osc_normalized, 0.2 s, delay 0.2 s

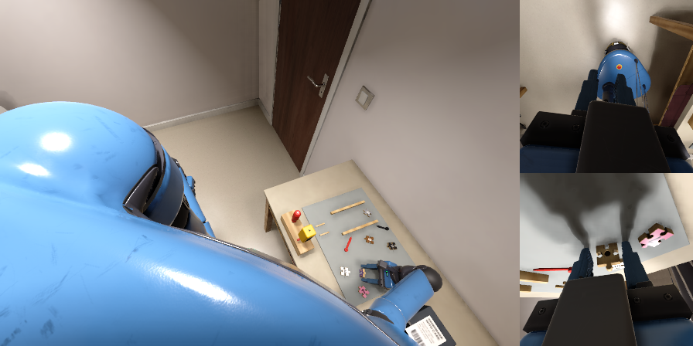R 366 -329 34, -15 45 -88, -96 -29 1, 44. L 219 471 205, 0 0 -100, 64 -77 0, 26. Base. Camera 88 36 948, 45 27 -85, 52 -86 0

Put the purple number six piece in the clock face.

[-0.001, 0.017, 0.004, -0.208, -0.064, 0.000, 0.07, 0.000, 0.000, 0.000, 0.000, 0.000, 0.000, 0.45, 0.000, 0.000, 0.000]
